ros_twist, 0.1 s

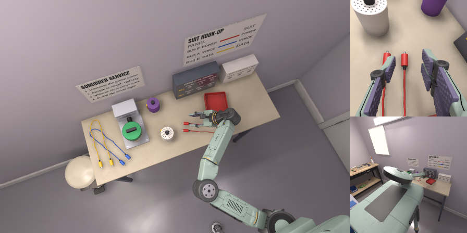R 847 77 84, 44 55 -71, 85 -50 14, 44. Base. Camera 567 335 1268, 28 -14 -95, -44 -90 0

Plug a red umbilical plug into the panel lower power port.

twist: {linear: {x: 0.016, y: 0.010, z: -0.038}, angular: {x: 0.03, y: 0.01, z: 0.11}}
gripper: {position: 0.044}
cmd_vel: {linear: {x: 0.000, y: 0.000}, angular: {z: 0.00}}
